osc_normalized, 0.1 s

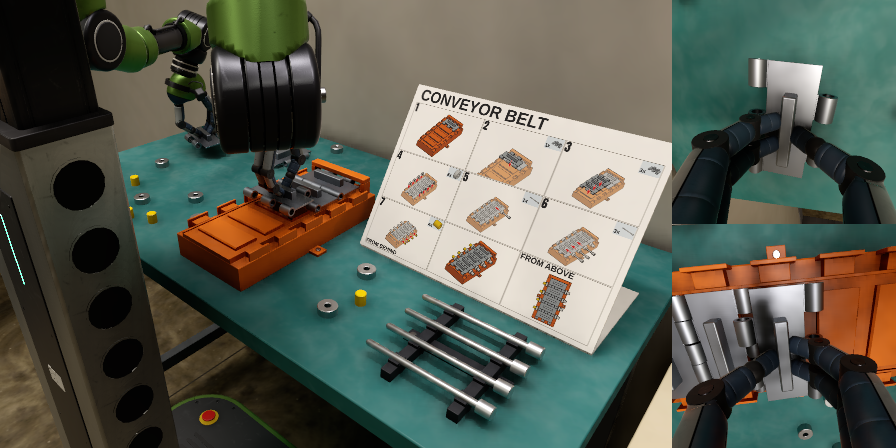R 244 -79 941, -6 0 -100, -100 1 6, 6, tips 0 -12 145, 12 11 147, -12 11 147. L 392 357 897, 25 -6 -97, -93 25 -26, 6, tips 0 13 144, 12 -10 146, -12 -10 146. Base. Camera -366 -756 1379, 65 58 -50, 67 -75 0

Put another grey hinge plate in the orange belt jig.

[0.000, -0.001, -0.008, 0.000, 0.000, 0.000, 1.00, 0.000, 0.000, 0.000, 0.000, 0.000, 0.000, 0.000, 0.000, 0.000, 0.000, 0.000, 0.000, 0.000, 0.000, 0.000, 1.00, 0.000, 0.000, 0.000, 0.000, 0.000, 0.000, 0.000, 0.000, 0.000, 0.000, 0.000, 0.000]
